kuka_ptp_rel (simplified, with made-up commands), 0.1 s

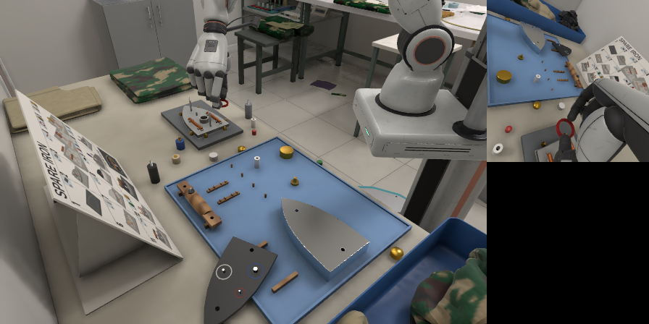R joints 7 29 94 20 77 -135, 617 64 112, 0 0 -100, 9 100 0, 17, tips 24 40 154, 25 92 156, 9 63 92, -14 60 81, -31 59 74. Torso joints 466. Base. Camera 475 902 551, 7 -79 -61, -100 -8 -2

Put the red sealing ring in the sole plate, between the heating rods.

PTP_REL {A1 0.48, A2 4.45, A3 -6.20, A4 -3.11, A5 4.50, A6 -3.23}
GRIP(2.4)
